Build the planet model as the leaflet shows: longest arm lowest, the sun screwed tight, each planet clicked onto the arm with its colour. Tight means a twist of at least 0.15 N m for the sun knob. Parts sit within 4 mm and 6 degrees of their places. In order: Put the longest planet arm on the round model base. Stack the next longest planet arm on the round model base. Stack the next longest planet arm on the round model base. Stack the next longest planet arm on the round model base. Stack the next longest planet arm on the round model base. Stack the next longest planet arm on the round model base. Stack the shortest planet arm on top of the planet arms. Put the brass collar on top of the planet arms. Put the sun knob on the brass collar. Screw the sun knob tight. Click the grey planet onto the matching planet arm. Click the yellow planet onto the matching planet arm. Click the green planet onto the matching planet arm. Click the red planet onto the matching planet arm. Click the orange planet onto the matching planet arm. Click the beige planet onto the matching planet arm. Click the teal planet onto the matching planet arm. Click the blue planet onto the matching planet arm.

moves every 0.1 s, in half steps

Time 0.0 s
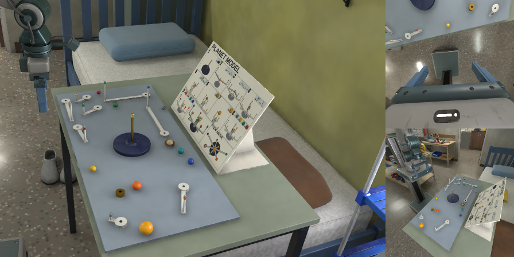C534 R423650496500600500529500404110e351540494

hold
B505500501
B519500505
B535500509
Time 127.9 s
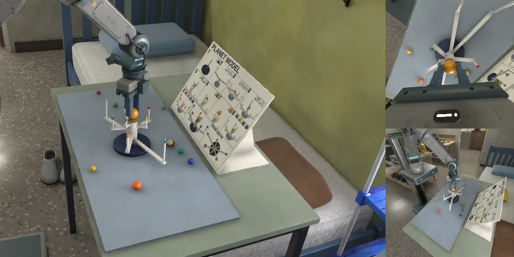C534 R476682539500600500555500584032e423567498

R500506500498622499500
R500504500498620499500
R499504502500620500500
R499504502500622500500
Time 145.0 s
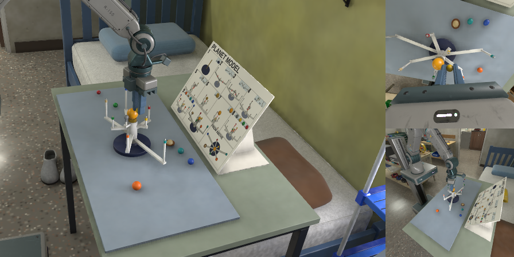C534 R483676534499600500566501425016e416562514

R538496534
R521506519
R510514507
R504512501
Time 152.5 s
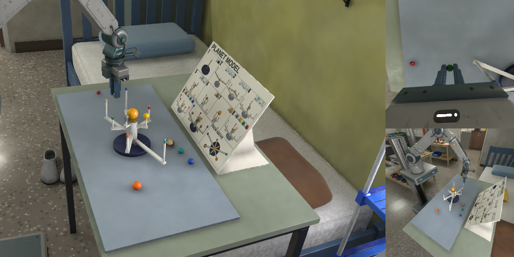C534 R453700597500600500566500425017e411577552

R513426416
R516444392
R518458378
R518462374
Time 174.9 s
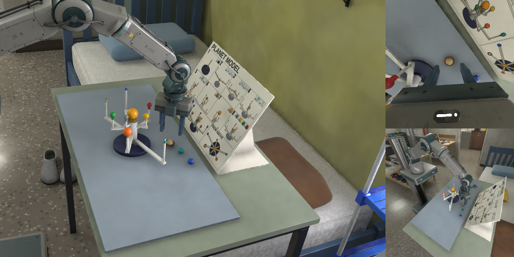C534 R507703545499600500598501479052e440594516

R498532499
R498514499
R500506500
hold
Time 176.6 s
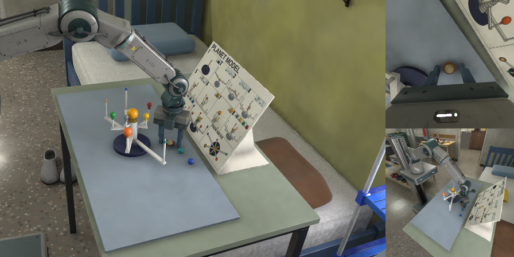C534 R507713545500600500598500478035e443601517

R500500500500500500460
R500500500500500500490
R500500500500500500490
R500500500500500500490
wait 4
R500488500
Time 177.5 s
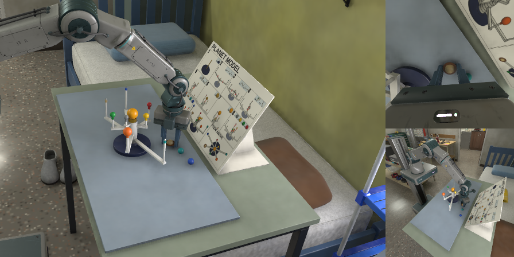C534 R507713545500600500598500478033e443601518

R500474500
R500450500
R498430499
R498414499
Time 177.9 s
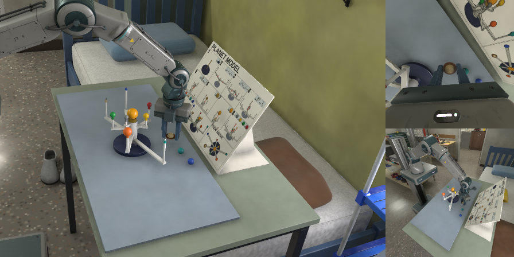C534 R507704545500600500598500478033e441595517

R494408500
R484404504
R470404510
R443414516
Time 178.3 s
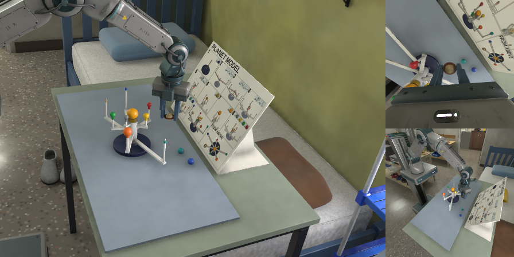C534 R504685546500600500598500479033e434582515

R420428524
R396448531
R385466536
R376480536
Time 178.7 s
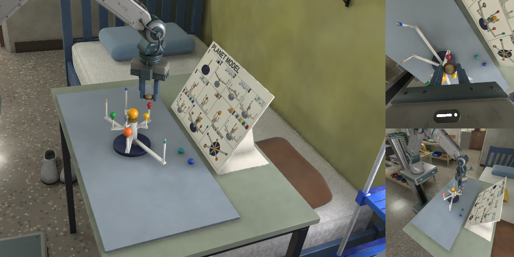C534 R484674552500600501598500479033e420566516

R376484536
R381486533
R391490529
R413496526
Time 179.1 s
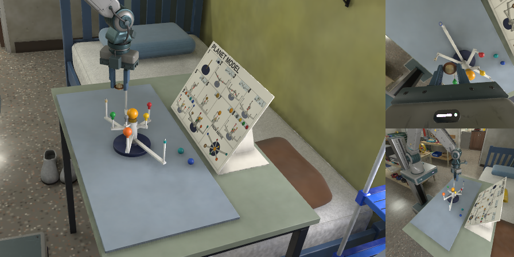C534 R460671559500600500598500479033e406555518

R438502519
R465512510
R484518504
R496514501
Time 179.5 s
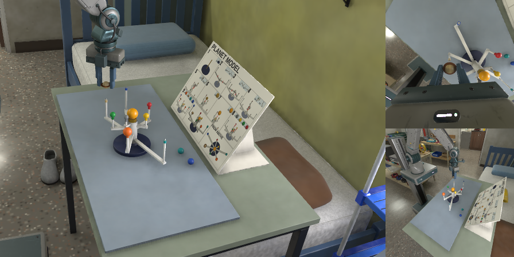C534 R451673561500600500598500479033e403553520

R500506500
hold
hold
hold
R500500500
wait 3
R500510500498500501500
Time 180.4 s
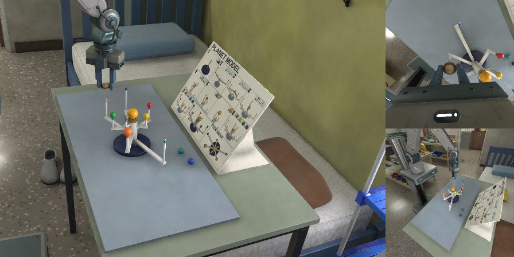C534 R451674561500600500598500479033e403554520

R500522500
R500536500497500503500
R498540499498500506500
R498534499
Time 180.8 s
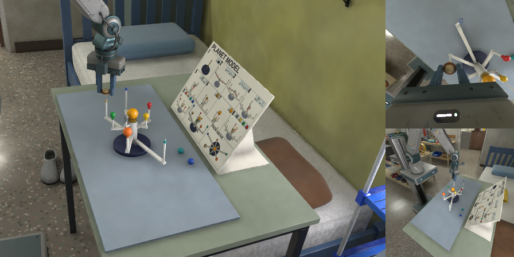C534 R451680562497600498598502479033e407557523

R500524500
R500516500
R500510500
R500506500
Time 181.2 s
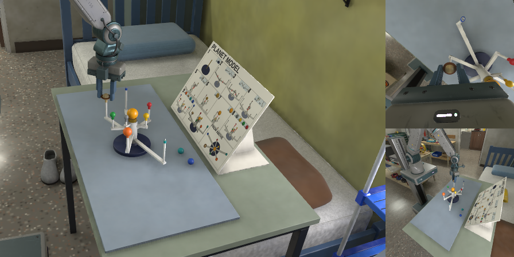C534 R451684562497600499598503479033e410559524

hold
hold
R500502500498500499514
R500502500498500499511
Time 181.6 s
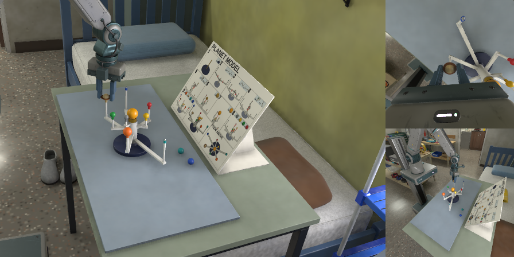C534 R451684561497600498598503479041e410559524

R500502500500500500500
hold
hold
hold
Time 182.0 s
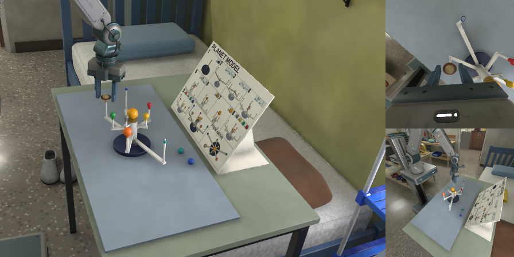C534 R451684562497600498598503479044e410559524

R500488500
R501474498500500500495
R507454496
R521444492500498500500
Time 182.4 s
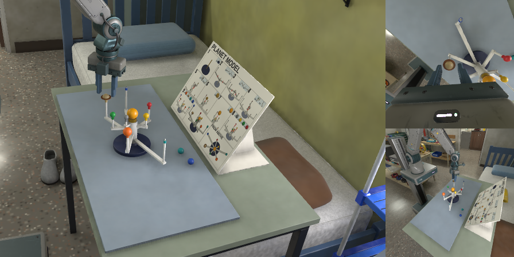C534 R452678561497600498598503479039e407557522

R545458484500496500500
R568480475500494500500
R593504463500492500500
R612516455502490499500
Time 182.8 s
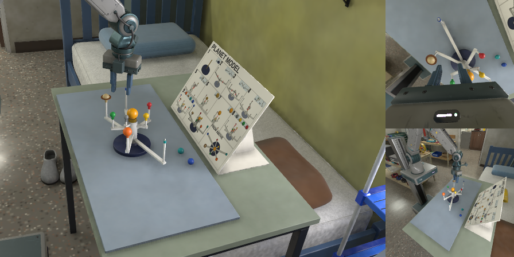C534 R467674555497600498599503483039e411559518

R621522451502488499500
R626522450501488498500
R625524452501488496500
R623526452501490496500
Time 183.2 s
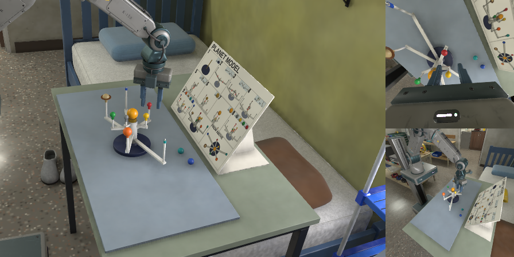C534 R493679545498600499600502492039e426571513

R618534454501490496500
R609546458501490496500
R587566468501492498500
R563580477501494498500
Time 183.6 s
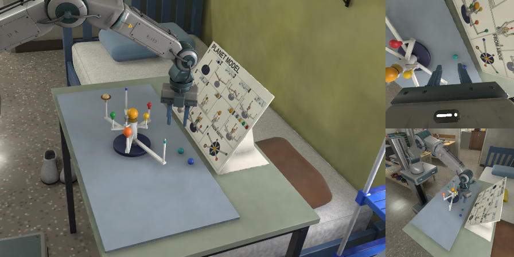C534 R513690537499600500600501498039e439588510

R538586486501496498500
R519580493
R507560498
R502538501
